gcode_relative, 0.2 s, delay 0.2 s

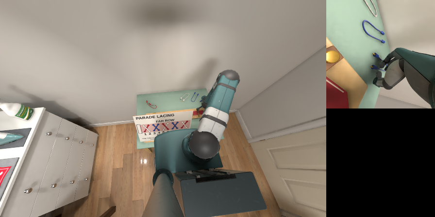R 509 -317 9, 0 -50 -86, 100 0 0, 6, tips 18 31 106, 18 62 108, 6 43 74. Base. Head -6 63. Camera 3 167 965, 45 -4 -89, -10 -100 0

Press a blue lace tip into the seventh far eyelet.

G91 G1 X0.0 Y0.0 Z-2.3 A0.0 B0.0 C0.0 S0.1
M100 (thumb) 0.0 3.2 0.1
M100 (index) 0.3 -2.8 0.0
